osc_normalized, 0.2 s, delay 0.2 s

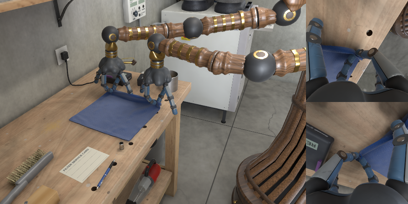R 926 -435 189, 5 -2 -100, 83 56 4, 3, tips 0 -4 175, 124 0 172, 3 18 172, -124 0 173. L 757 -234 189, 1 0 -100, -95 -30 0, 3, tips 0 7 177, 125 0 173, 4 -15 175, -125 0 173. Camera 1122 749 820, -28 -81 -52, -94 34 -2

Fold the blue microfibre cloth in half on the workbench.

[0.000, 0.000, 0.000, 0.000, 0.000, 0.000, 0.52, 0.000, 0.016, 0.000, 0.026, 0.000, -0.019, 0.000, -0.007, 0.000, -0.016, 0.000, -0.016, 0.000, 0.000, 0.000, 0.000, 0.000, 0.000, 0.52, 0.000, -0.017, -0.003, 0.031, 0.000, -0.025, 0.003, 0.013, 0.001, -0.028, 0.000, -0.029]
